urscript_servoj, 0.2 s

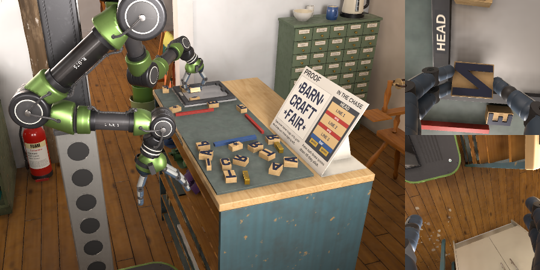R joints 10 -58 142 -1 -107 -3, 108 -225 96, 27 -3 -96, 96 -11 27, 126, tips 0 -75 146, 12 74 147, -12 74 147. L joints 50 14 85 28 -70 126, 454 608 78, 0 9 -100, 100 2 0, 45, tips 0 32 145, 12 -30 146, -12 -30 146. Torso joints 755. Base. Camera -111 -1318 876, 27 84 -47, 95 -30 -1
servoj([0.1712, -1.0198, 2.4703, -0.0231, -1.8740, -0.0561]) # right
rq_move(0) # right
set_thumb([0.000, -0.075, 0.146]) # right
set_index([0.012, 0.074, 0.147]) # right
set_middle([-0.012, 0.074, 0.147]) # right
servoj([0.8767, 0.2494, 1.4826, 0.4922, -1.2166, 2.1981]) # left
rq_move(164) # left
set_thumb([0.000, 0.032, 0.145]) # left
set_index([0.012, -0.030, 0.146]) # left
set_middle([-0.012, -0.030, 0.146]) # left
set_torso([0.755])
set_base([0.000, 0.000, 0.0000])

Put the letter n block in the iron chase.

servoj([0.1697, -1.0199, 2.4703, -0.0225, -1.8738, -0.0547]) # right
servoj([0.8019, 0.2076, 1.5104, 0.3785, -1.0560, 2.1850]) # left
rq_move(194) # left
set_thumb([0.000, 0.022, 0.143]) # left
set_index([0.012, -0.022, 0.145]) # left
set_middle([-0.012, -0.022, 0.145]) # left
set_base([0.000, 0.000, -0.0001])
